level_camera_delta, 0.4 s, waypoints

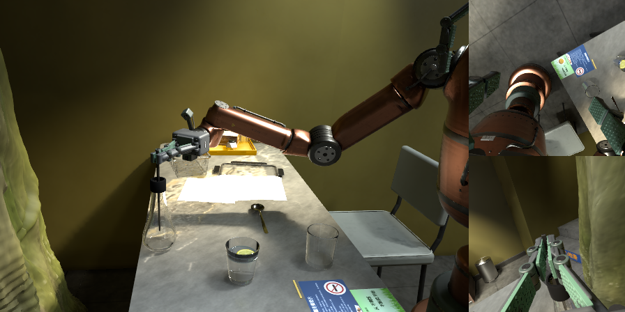R -180 322 943, -44 1 -90, -90 0 44, 5. L 402 58 598, 0 100 0, -79 0 61, 138. Camera 1329, 1 31 95, 100 -4 0

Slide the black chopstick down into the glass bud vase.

R500516500501500500495 L501500500500500500500
